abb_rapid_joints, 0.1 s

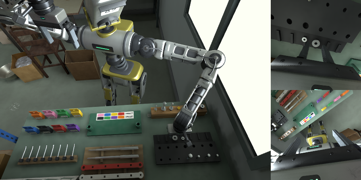R joints 137 20 -77 88 -41 115 -95, 275 -51 544, 0 0 -100, 0 -100 0, 110. L joints 34 91 -64 108 81 -61 41, 307 457 45, 0 0 -100, 37 -93 0, 41. Torso joints 449. Base. Camera 634 390 881, -54 -24 -81, -33 94 -6
T_ROB_R: MoveAbsJ [137.5,19.6,-76.6,87.7,-41.4,115.2,-94.5], vmax, fine, tool0;
T_ROB_R: g_MoveTo 110.0;
T_ROB_L: MoveAbsJ [33.6,91.1,-64.0,107.6,80.9,-60.7,40.9], vmax, fine, tool0;
T_ROB_L: g_MoveTo 41.0;
Set_torso [448.7];
Set_base [0.0,0.0,0.0];

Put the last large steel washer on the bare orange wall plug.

T_ROB_L: MoveAbsJ [33.3,90.8,-64.2,107.3,80.6,-60.3,41.0], vmax, fine, tool0;
